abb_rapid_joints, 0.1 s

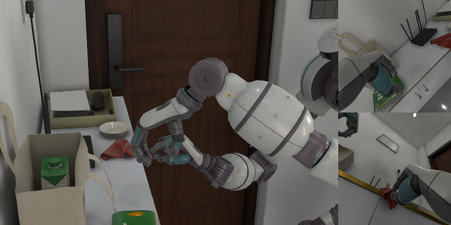R joints 58 15 -40 111 101 48 -95, 814 -13 955, 99 -5 -11, 10 -7 99, 0, tips 22 49 151, 25 67 153, 9 54 81. L joints 126 53 -61 84 78 -84 14, 863 356 1130, 0 0 -100, -96 26 0, 34, tips 21 -31 153, 30 -85 155, 6 -85 154. Torso joints 307. Camera 1044 1404 1679, -18 -91 -37, -98 19 1
T_ROB_R: MoveAbsJ [57.8,15.0,-40.4,110.9,100.7,47.7,-95.0], vmax, fine, tool0;
T_ROB_R: g_MoveTo 0.0;
T_ROB_R: Set_thumb [22.1,48.8,151.3];
T_ROB_R: Set_index [25.5,66.7,152.9];
T_ROB_R: Set_middle [8.7,54.5,81.5];
T_ROB_L: MoveAbsJ [125.8,52.7,-60.9,84.1,77.9,-83.9,13.5], vmax, fine, tool0;
T_ROB_L: g_MoveTo 33.7;
T_ROB_L: Set_thumb [21.0,-31.2,153.3];
T_ROB_L: Set_index [29.6,-85.2,155.0];
T_ROB_L: Set_middle [5.8,-85.2,154.3];
Set_torso [306.8];

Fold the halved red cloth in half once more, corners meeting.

T_ROB_R: MoveAbsJ [58.5,15.2,-40.2,111.1,101.7,47.0,-95.8], vmax, fine, tool0;
T_ROB_R: Set_thumb [23.9,65.8,144.5];
T_ROB_R: Set_index [28.1,50.2,146.0];
T_ROB_R: Set_middle [8.7,55.4,78.5];
T_ROB_L: Set_thumb [21.2,-31.4,153.4];
T_ROB_L: Set_index [29.8,-85.8,155.2];
T_ROB_L: Set_middle [5.9,-85.2,154.3];
